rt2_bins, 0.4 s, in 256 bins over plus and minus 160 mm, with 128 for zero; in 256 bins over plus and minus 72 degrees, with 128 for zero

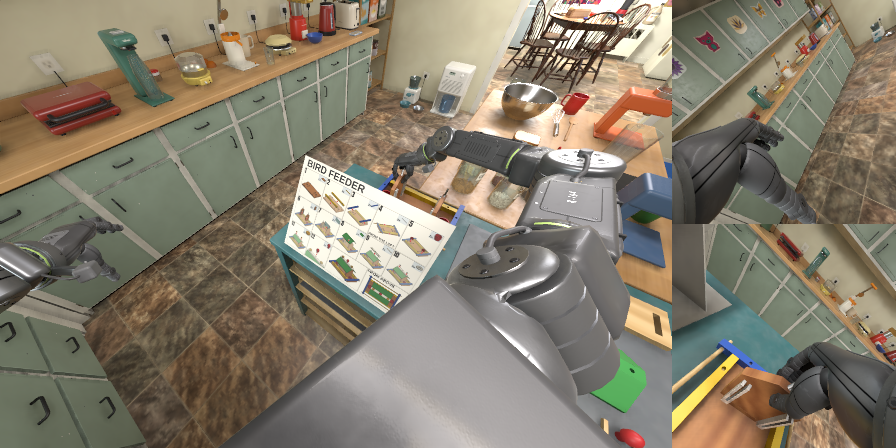R 477 -567 126, 1 0 -100, 96 27 1, 7, tips 13 27 104, 20 46 105, 5 47 105, -8 36 47, -18 35 43. L 532 172 276, 25 -6 -97, -93 25 -26, 81, tips 13 10 103, 18 -89 104, 3 -90 105, -11 -90 102, -24 -88 86. Base. Head -35 52. Camera 115 -45 640, 50 -35 -79, -57 -82 0

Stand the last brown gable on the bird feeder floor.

0 128 128 125 128 128 128 255 128 128 128 128 128 128 128 128 128 128 128 128 128 128 128 128 128 128 128 128 128 0 128 128 128 128 128 128 128 128 128 128 128 128 128 128 128 128 128 128 128 128
